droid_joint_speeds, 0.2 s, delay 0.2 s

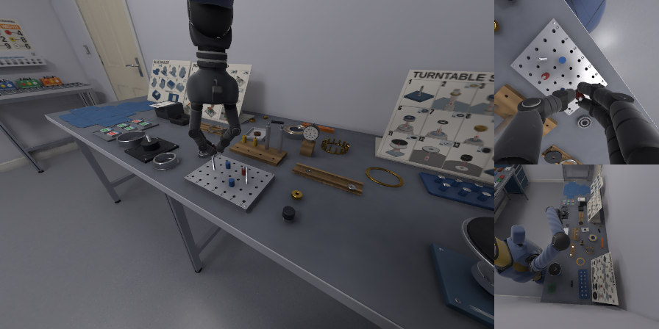R joints 147 20 -109 118 -58 47 96, 533 56 111, 0 8 -100, -15 99 8, 2, tips 0 -13 176, 15 10 177, -15 13 178. Torso joints 279. Base. Head -3 34. Camera 142 -8 313, 83 -4 -56, -5 -100 0

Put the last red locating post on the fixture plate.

[-0.10, 0.00, -0.04, 0.13, 0.08, -0.18, 0.10, 1.00, 0.000, 0.000, 0.000, 0.000, 0.000, 0.000, 0.000, 0.000, 0.000, 0.002, 0.000, 0.000, 0.00, 0.00, 0.00]
